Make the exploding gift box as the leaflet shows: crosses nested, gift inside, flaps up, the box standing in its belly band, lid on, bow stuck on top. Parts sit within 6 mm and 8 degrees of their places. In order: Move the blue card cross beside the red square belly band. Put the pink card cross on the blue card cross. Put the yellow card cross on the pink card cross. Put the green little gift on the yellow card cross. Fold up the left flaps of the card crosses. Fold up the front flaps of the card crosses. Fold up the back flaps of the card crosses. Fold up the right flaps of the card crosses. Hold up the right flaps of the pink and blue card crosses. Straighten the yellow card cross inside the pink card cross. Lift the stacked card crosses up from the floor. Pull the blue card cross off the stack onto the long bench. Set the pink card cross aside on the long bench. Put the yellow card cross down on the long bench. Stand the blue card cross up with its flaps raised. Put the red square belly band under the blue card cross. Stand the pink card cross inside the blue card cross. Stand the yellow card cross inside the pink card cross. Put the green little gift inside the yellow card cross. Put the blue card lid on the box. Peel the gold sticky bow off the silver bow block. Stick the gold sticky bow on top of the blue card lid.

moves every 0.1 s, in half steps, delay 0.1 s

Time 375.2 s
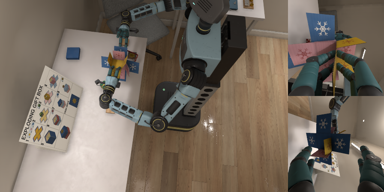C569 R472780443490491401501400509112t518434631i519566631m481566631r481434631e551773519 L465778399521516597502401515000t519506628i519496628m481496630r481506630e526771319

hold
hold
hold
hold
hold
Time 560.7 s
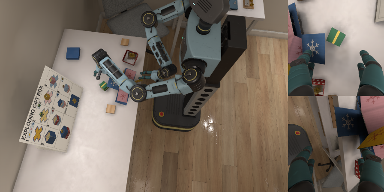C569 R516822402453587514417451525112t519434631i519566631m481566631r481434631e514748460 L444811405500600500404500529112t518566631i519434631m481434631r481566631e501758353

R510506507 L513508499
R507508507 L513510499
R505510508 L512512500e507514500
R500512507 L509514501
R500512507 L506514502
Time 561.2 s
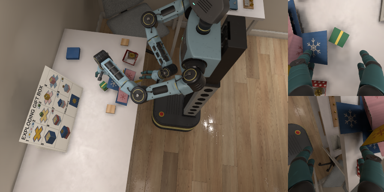C569 R517823403453587514417451526112t519434631i519566631m481566631r481434631e514749460 L446813404500600500405500530112t518566631i519434631m481434631r481566631e502760351

R499512504 L505514503
R501508503 L505510503
R501506503 L505508503
Re503510507
hold
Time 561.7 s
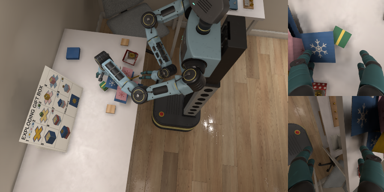C569 R516825404453587514417451526112t519434631i519566631m481566631r481434631e514750461 L447816405500600500405500530112t518566631i519434631m481434631r481566631e503761352

R502500501
hold
hold
hold
hold
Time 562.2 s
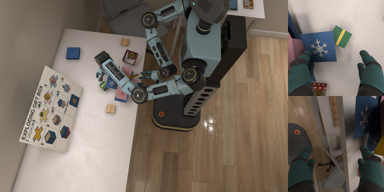C569 R516826404453587514417451526112t519434631i519566631m481566631r481434631e515751462 L447816405500600500405500530112t518566631i519434631m481434631r481566631e503761352

hold
hold
hold
hold
hold
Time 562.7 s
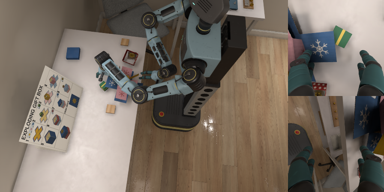C569 R516826404453587514417451526112t519434631i519566631m481566631r481434631e515751462 L447816405500600500405500530112t518566631i519434631m481434631r481566631e503761352

hold
hold
hold
hold
hold
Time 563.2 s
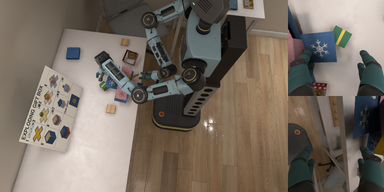C569 R516826404453587514417451526112t519434631i519566631m481566631r481434631e515751462 L447816405500600500405500530112t518566631i519434631m481434631r481566631e503761352

hold
hold
R500500500 L503498499
R496500499499498502500 L501498498500498500500
R491500496499496502500 L501498496500496500500
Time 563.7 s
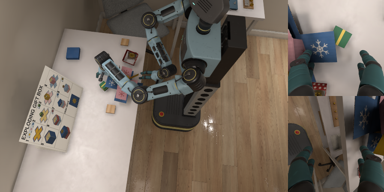C569 R516826404453587514417451526112t519434631i519566631m481566631r481434631e515751462 L447816405500600500405500530112t518566631i519434631m481434631r481566631e503761352

R484500495500494500500
R483500493500494500500 L501498496500494500500
R483502493500494500500 L501498496500494500500
R484502492500494500500 L500500493500494500500
R486502493500494500500 L500500493499494502500
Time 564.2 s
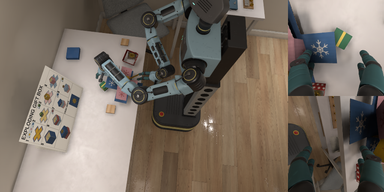C569 R513826402452587512416450522112t519434631i519566631m481566631r481434631e514751462 L447816404501600500404501526112t518566631i519434631m481434631r481566631e503761351

R486502493500494500500 L500498493499494502500
R484502495499494502500 L500498493500494500500
R482502495499494502500 L500498493500494500500
R482502495499494502500 L500498493500494500500
R482502495500494500500 L500496493500494500500
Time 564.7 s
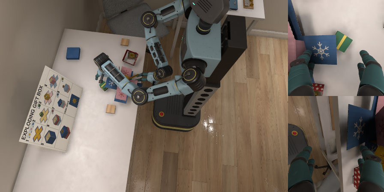C569 R509827401451587510415450519112t519434631i519566631m481566631r481434631e514750462 L446816402500600500403500522112t518566631i519434631m481434631r481566631e503761350

R483502496 L501496491
R483502496 L501498491
R483502496 L501498491
R483502496 L499498490
R483502496 L499498490
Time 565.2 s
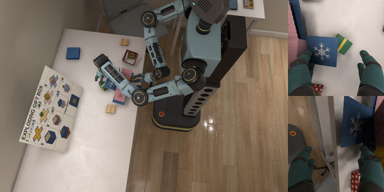C569 R505827400451587510415450517112t519434631i519566631m481566631r481434631e514750462 L446816400500600500402500520112t518566631i519434631m481434631r481566631e503761349

R482502498 L500498488
R482502498e498494499 L500498488
R484502499 L502498487
R488502500 L502498489
R491502499 L504498491
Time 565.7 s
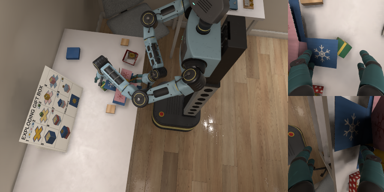C569 R501828399451587510415450517112t519434631i519566631m481566631r481434631e514749462 L445816397500600500402500520112t518566631i519434631m481434631r481566631e504761347

L504498493
R497500501
hold
hold
hold
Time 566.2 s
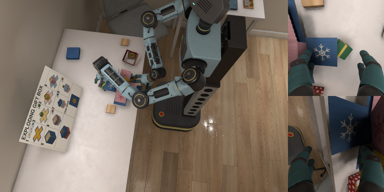C569 R500828399451587509415450517112t519434631i519566631m481566631r481434631e514749461 L445816396500600500402500520112t518566631i519434631m481434631r481566631e504762346

hold
hold
hold
hold
hold
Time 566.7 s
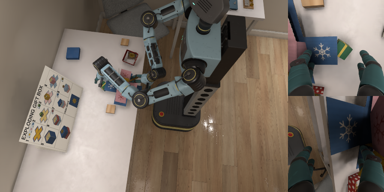C569 R500828399451587509415450517112t519434631i519566631m481566631r481434631e514749462 L445816396500600500402500520112t518566631i519434631m481434631r481566631e504762346

hold
hold
hold
hold
hold
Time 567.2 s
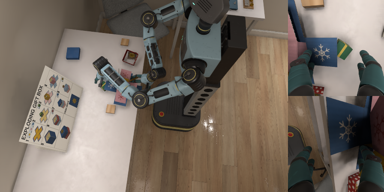C569 R500828399451587509415450517112t519434631i519566631m481566631r481434631e514749462 L445816396500600500402500520112t518566631i519434631m481434631r481566631e504762346

hold
hold
hold
hold
hold
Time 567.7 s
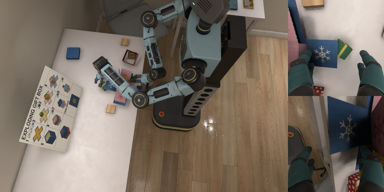C569 R500828399451587509415450517112t519434631i519566631m481566631r481434631e514749462 L445816396500600500402500520112t518566631i519434631m481434631r481566631e504762346

hold
hold
R502498504 L502498504
R503498507 L502500508
R504500512 L503500514
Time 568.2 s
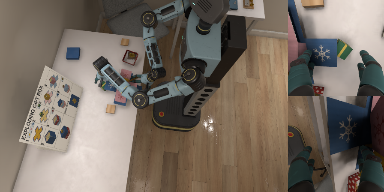C569 R500828399451587509415450517112t519434631i519566631m481566631r481434631e514749462 L445816396500600500402500520112t518566631i519434631m481434631r481566631e504762346

R503500517 L503500517
R502500518 L504498519
R502500518 L504498519
R502500518 L504498519
R504500519 L504500519
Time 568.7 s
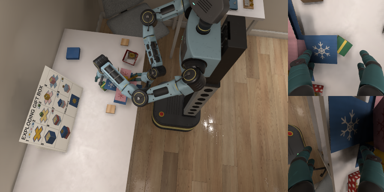C569 R500828402451587509415450517112t519434631i519566631m481566631r481434631e513749464 L446816399501600500402501520112t518566631i519434631m481434631r481566631e503761348

R502498518 L502500518
R502498518 L502498518
R501498517 L503498517
R500500519 L503498517
R501500520 L503498517
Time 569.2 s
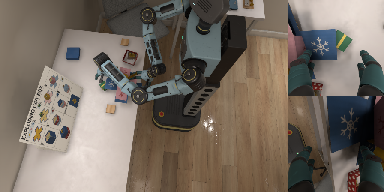C569 R500828405451587509415450517112t519434631i519566631m481566631r481434631e513748467 L446816403501600500402501520112t518566631i519434631m481434631r481566631e503761351

R504500519e496492514 L502498518
R504500519 L504498519
R503500517 L504498519
R502500518 L504498519
R502500518 L504498519
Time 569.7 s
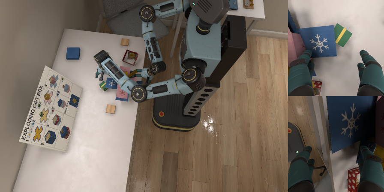C569 R501829409451587509415450517112t519434631i519566631m481566631r481434631e512747470 L446816406501600500402501520112t518566631i519434631m481434631r481566631e502761354

R502498518 L504500519
R502498518 L503500517
R501500517 L505500515
R503500514 L503498514
R502500511 L504498512
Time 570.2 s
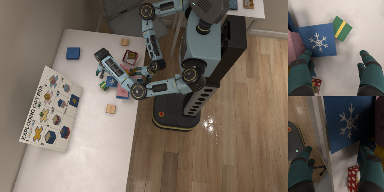C569 R501829412451587509415450517112t519434631i519566631m481566631r481434631e512747473 L446816410501600500402501520112t518566631i519434631m481434631r481566631e502761357

L502498508
R501500506
hold
hold
hold
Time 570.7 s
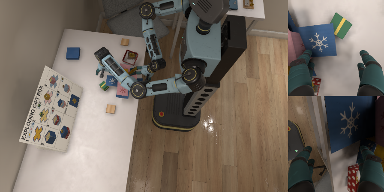C569 R501829414451587509415450517112t519434631i519566631m481566631r481434631e512747474 L446816411501600500402501520112t518566631i519434631m481434631r481566631e502760358

hold
hold
hold
hold
hold
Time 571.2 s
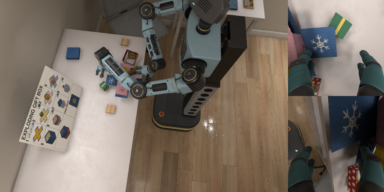C569 R501829414451587509415450517112t519434631i519566631m481566631r481434631e512747474 L446816411500600500402500520112t518566631i519434631m481434631r481566631e502760358

hold
hold
hold
hold
hold
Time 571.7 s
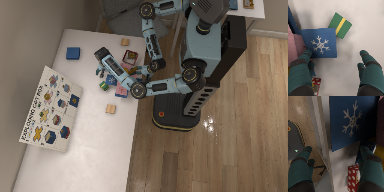C569 R501829414451587509415450517112t519434631i519566631m481566631r481434631e512747474 L446816411500600500402500520112t518566631i519434631m481434631r481566631e502760358

hold
hold
hold
hold
L503496499500498500500
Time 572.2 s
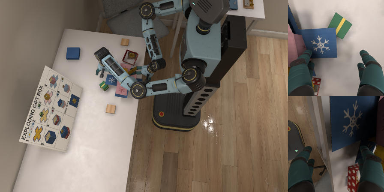C569 R501829414451587509415450517112t519434631i519566631m481566631r481434631e512747474 L446816411500600500402500520112t518566631i519434631m481434631r481566631e502760358

R502498501500498500500 L502494497500496500500
L500492493500492500500
R501500503500496500500 L498490489500490500500
L497490486500490500500
R502500504500496500500 L498492482499490502500
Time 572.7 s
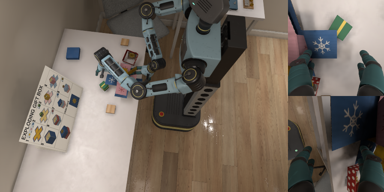C569 R500829414451587509415450516112t519434631i519566631m481566631r481434631e512746475 L446815410501600500401500516112t518566631i519434631m481434631r481566631e502760357

R503500502500496500500 L499492480499492502500
R503500502500496500500 L499494480500494500500
R502500501500496500500 L499494480
R501500503500496500500 L500498481
R499500502499496502500 L501500479
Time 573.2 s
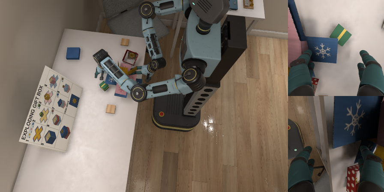C569 R501829414451587508414451513112t519434631i519566631m481566631r481434631e511746476 L445814406500600500401500511112t518566631i519434631m481434631r481566631e502760354

R501500503499496502500 L501502479
R501500503500496500500 L501502477
R501500503500496500500 L500502478
R501500503500496500500 L502506482
L503508488
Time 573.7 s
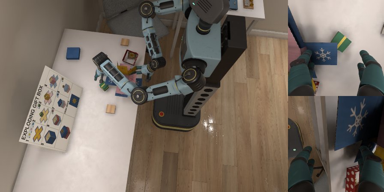C569 R500829414451587506414450511112t519434631i519566631m481566631r481434631e511746476 L445814401500600500401500511112t518566631i519434631m481434631r481566631e502761351

R501498503500498500500 L503508495
R501498503500498500500 L504506498
L503504499
hold
hold
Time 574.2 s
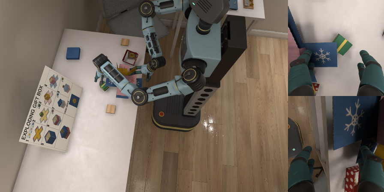C569 R500829415450587505414450510112t519434631i519567631m481566631r481434631e511745477 L445816400501600500401500511112t518566631i519434631m481434631r481566631e503761350

hold
hold
hold
R502500501 L502500504
R502500504 L503500507i500502501
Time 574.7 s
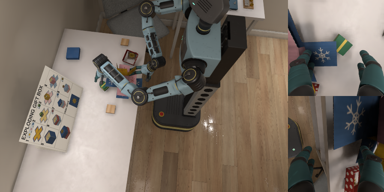C569 R500829415450587505414450510112t519434631i519567631m481566631r481434631e511745477 L445816400501600500401501511112t518566631i519433631m481434631r481566631e503761350

R502500508 L503500509
R503500514e498492506 L502500511
R503500514 L503500514
R505500515 L503502514
R503500514 L505502515
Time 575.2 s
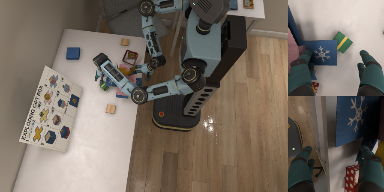C569 R500829416450587505414450509112t519434631i519567631m481566631r481434631e511744478 L445816402501600500401501511112t518566631i519434631m481434631r481566631e503761351

R503502514 L505502515
R501500513 L506500513
R502500511 L503500509i500502500
R502500508 L503500507
hold
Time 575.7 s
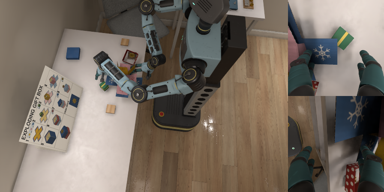C569 R501829419450587505414450510112t519434631i519567631m481566631r481434631e511744480 L446817405501600500401501511112t518566631i519434631m481434631r481566631e503761353

hold
L502500501
R502500501
Li500500501
hold
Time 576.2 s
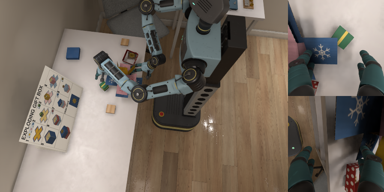C569 R500829419450587505414450510112t519434631i519567631m481566631r481434631e511744481 L446817405501600500401501511112t518566631i519435631m481434631r481566631e502761354

hold
hold
hold
hold
R502500501
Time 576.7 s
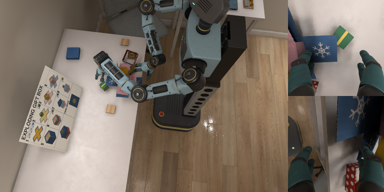C569 R500829419450587505414450510112t519434631i519567631m481566631r481434631e511744481 L446817405501600500401501511112t518566631i519434631m481434631r481566631e502761354

hold
Li500501500
hold
hold
hold
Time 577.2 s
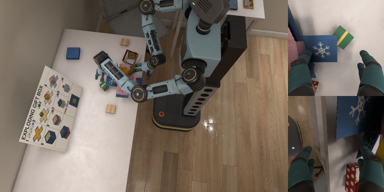C569 R500829419451587505414450510112t519434631i519566631m481566631r481434631e511744481 L446817405501600500401501511112t518566631i519434631m481434631r481566631e502761354

hold
hold
hold
hold
hold
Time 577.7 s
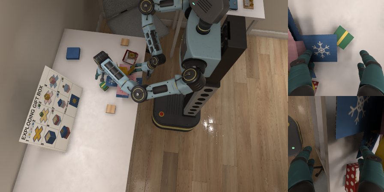C569 R500829419451587505414450510112t519434631i519566631m481566631r481434631e511744481 L445817405501600500401501511112t518566631i519434631m481434631r481566631e503761354

hold
R503500499 L504498501
R504500498 L506498499
R506498494 L508498498
R509498494 L510498495
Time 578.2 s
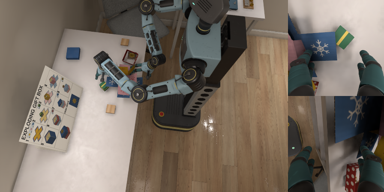C569 R501829419451587505414450510112t519434631i519566631m481566631r481434631e511744480 L446817405501600500401500511112t518566631i519434631m481434631r481566631e503761353

R510496492 L510498495
R511496490500498500500 L510496495
R509496489 L510496495
R509498489 L510496495500498500500
R509498489 L512498493
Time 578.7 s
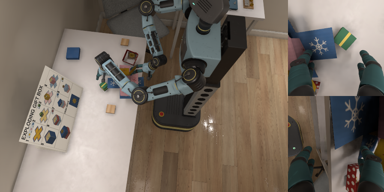C569 R502829417451587505414450509112t519434631i519566631m481566631r481434631e511744479 L447816404500600500401500511112t518566631i519434631m481434631r481566631e503762351

R509498489 L512498493
R508498491 L512496493
R510498492 L512496496
R510498492 L512496496
R510498492 L512498496
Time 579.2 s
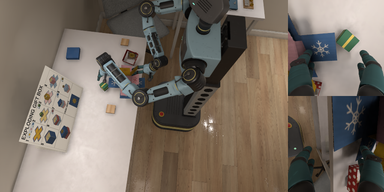C569 R504829415451587505414450509112t519434631i519566631m481566631r481434631e511745477 L449816403500600500401500510112t518566631i519434631m481434631r481566631e504763349

R508498491500498500500 L510498495e507508497
R508498491 L510498495
R508498491 L509496497500498500500
R507498493 L509496497
R506498494 L508496498
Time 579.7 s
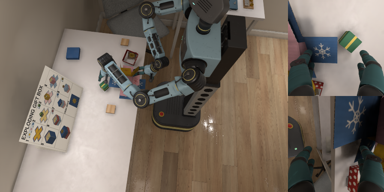C569 R505828413451587504414450508112t519434631i519566631m481566631r481434631e511746475 L451816402500600501400500510112t518566631i519434631m481434631r481566631e505764347

R505498496 L507498497
L506498499
hold
hold
hold
